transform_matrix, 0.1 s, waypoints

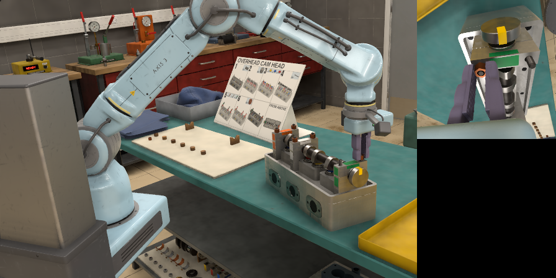R 266 -562 167, 0 0 -100, -71 70 1, 12. Base. Camera -687 -627 535, 87 39 -32, 38 -92 -9
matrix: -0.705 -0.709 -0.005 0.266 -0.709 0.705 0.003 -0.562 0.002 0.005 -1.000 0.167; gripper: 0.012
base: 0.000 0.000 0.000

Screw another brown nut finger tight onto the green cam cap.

matrix: -0.900 -0.435 -0.005 0.267 -0.435 0.900 0.002 -0.561 0.004 0.004 -1.000 0.167; gripper: 0.000
